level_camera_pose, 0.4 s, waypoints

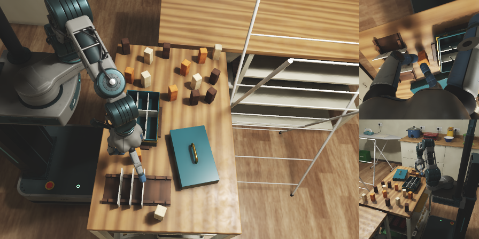R -95 893 376, -2 100 0, 87 1 50, 14, tips 0 -17 157, 124 0 138, 0 17 157, -124 0 138. Base. Camera 1011, 9 87 49, 100 -10 0
R476723344498600500587501550014t500500500i500500500m500500500r500500500 B500500500

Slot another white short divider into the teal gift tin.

R472727320500600501600500504014t500501500
